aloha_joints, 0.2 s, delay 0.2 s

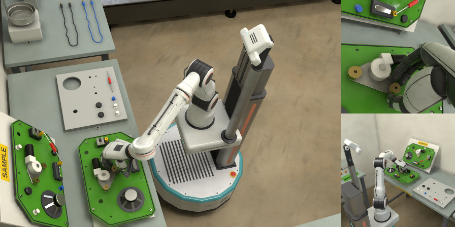R joints -41 19 91 -63 82 73, 590 288 52, 0 0 -100, 75 -66 0, 32, tips 21 40 176, 34 93 178, 9 93 178, -14 57 94, -30 55 84. Torso joints 331. Base. Camera 689 1105 1601, -23 -55 -80, -96 26 9
[-0.714, 0.330, 1.593, -1.103, 1.440, 1.270, 0.23, 0.021, 0.040, 0.176, 0.034, 0.093, 0.178, 0.009, 0.093, 0.178, -0.014, 0.057, 0.094, -0.030, 0.055, 0.084, 0.331, 0.000, 0.000, 0.000]

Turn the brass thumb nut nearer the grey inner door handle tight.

[-0.714, 0.343, 1.574, -1.108, 1.471, 1.284, 0.13, 0.021, 0.047, 0.176, 0.034, 0.083, 0.178, 0.009, 0.084, 0.178, -0.014, 0.057, 0.094, -0.030, 0.055, 0.085, 0.331, 0.000, 0.000, 0.000]
